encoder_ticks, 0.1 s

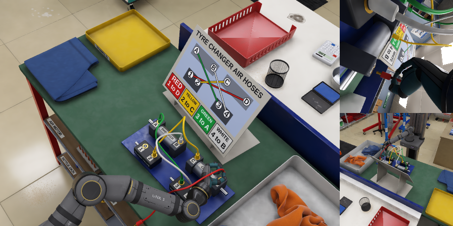R joints 156 -66 121 85 -22 -65 -7, 721 -75 122, 92 -31 -26, 37 90 22, 0, tips 15 30 92, 17 45 92, 6 38 53. Torso joints 530. Base. Camera 119 -443 1315, 41 45 -80, 77 -63 4
3823,1293,3427,3014,1802,1303,1968,0,15,30,92,17,45,92,6,38,53,530,0,0,2048

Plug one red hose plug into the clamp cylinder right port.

3822,1307,3414,3009,1735,1320,2028,0,15,38,88,17,38,88,6,37,53,530,0,0,2048
